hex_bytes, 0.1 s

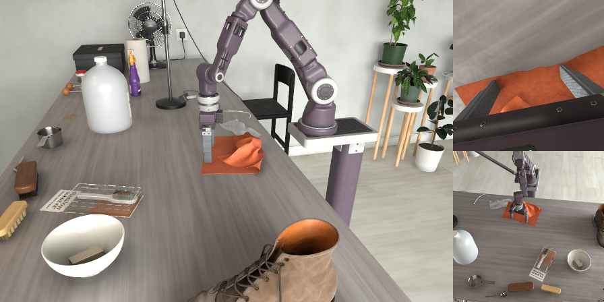R -57 497 1016, 0 100 0, 4 0 100, 110. Camera 510, 0 44 90, 100 0 0

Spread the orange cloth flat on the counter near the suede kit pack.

7CF7338008018067D200A
